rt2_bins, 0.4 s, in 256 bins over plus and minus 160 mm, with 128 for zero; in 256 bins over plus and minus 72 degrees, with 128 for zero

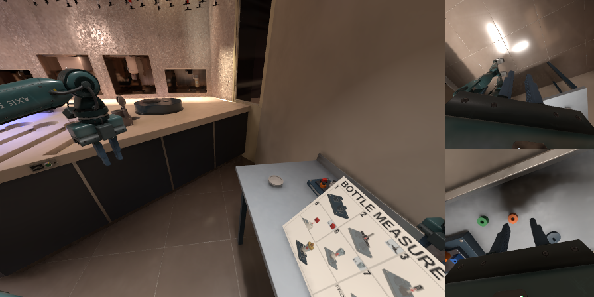R 432 -583 66, -1 -1 -100, -98 -18 1, 42. L 441 396 335, -1 0 -100, 93 -38 -1, 24. Base. Head 8 30. Camera 119 13 587, 86 12 -50, 14 -99 0

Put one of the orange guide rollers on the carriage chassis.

0 128 127 113 128 128 128 158 128 128 128 128 128 128 200 128 128 128 128 128
